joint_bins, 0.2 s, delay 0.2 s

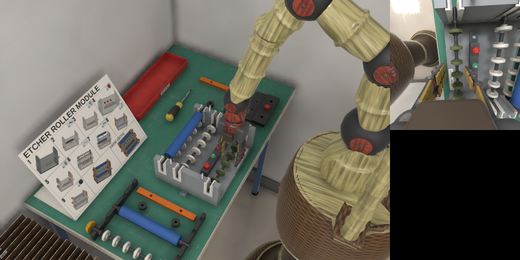R joints 0 5 48 113 0 14 -89, 397 3 82, 0 0 -100, 100 -1 0, 50. Torso joints 361. Base. Camera 95 818 1232, 31 -57 -76, -88 -48 0

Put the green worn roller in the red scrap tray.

128 131 130 126 128 125 128 97 128 128 128 128
